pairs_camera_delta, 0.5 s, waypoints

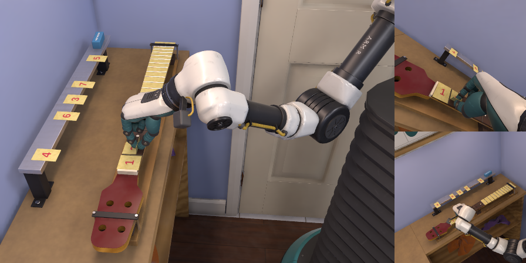R -123 24 814, -19 72 67, -97 -26 1, 0, tips 16 40 124, 17 52 125, 7 44 68, -10 41 61, -22 40 55. Base. Camera 617, 0 -75 -66

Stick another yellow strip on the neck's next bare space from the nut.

position x=-1 y=+2 z=+2 rotation rx=-0.9 ry=+6.0 rz=-6.8 thumb thumb_x=+0 thumb_y=+3 thumb_z=-1 index index_x=+0 index_y=-3 index_z=-1 middle middle_x=+0 middle_y=+0 middle_z=+0 ring ring_x=+0 ring_y=+0 ring_z=+1 little little_x=+0 little_y=+0 little_z=+0 | base forward=+0 left=+0 turn_left=+0.0
